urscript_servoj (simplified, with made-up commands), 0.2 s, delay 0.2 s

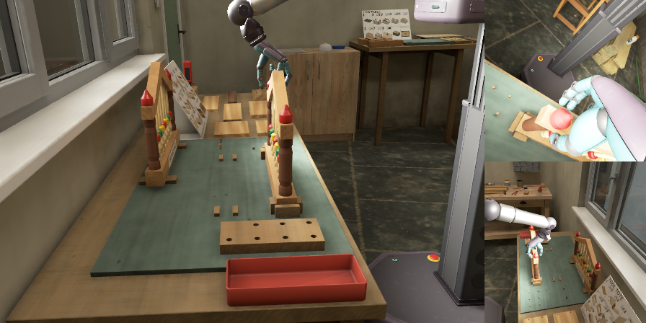R joints 35 91 63 56 115 -96 18, 563 -115 261, 10 0 -99, -99 4 -10, 45, tips 15 17 125, 24 76 125, 6 77 125, -10 41 65, -22 40 59. Torso joints 930. Base. Camera 678 1236 510, -1 -94 -35, -100 2 -3
servoj([0.6154, 1.5930, 1.0942, 0.9738, 2.0153, -1.6781, 0.3200])
rq_move(136)
set_thumb([0.015, 0.017, 0.125])
set_index([0.024, 0.076, 0.125])
set_middle([0.006, 0.077, 0.125])
set_ring([-0.010, 0.041, 0.065])
set_little([-0.022, 0.040, 0.059])
set_torso([0.930])
set_base([0.000, 0.000, 0.0000])

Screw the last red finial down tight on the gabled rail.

servoj([0.5936, 1.5063, 1.0067, 1.2015, 1.7482, -1.6033, -0.1983])
rq_move(137)
set_thumb([0.015, 0.016, 0.125])
set_middle([0.006, 0.078, 0.125])
set_ring([-0.010, 0.040, 0.066])
set_little([-0.021, 0.040, 0.059])
set_base([0.000, 0.000, 0.0001])
